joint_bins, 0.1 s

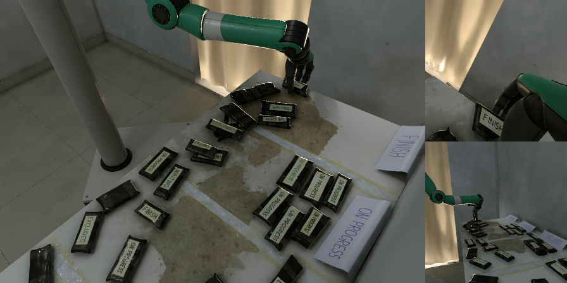R joints 25 24 65 36 -79 -76, 667 -136 21, 0 0 -100, 68 74 0, 46, tips 21 22 153, 30 88 155, 6 89 155. Camera 363 -977 654, 0 69 -73, 100 -6 -6

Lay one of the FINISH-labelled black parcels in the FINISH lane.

128 127 136 127 122 132 67 128 128 128 128 128 128 128 128 128
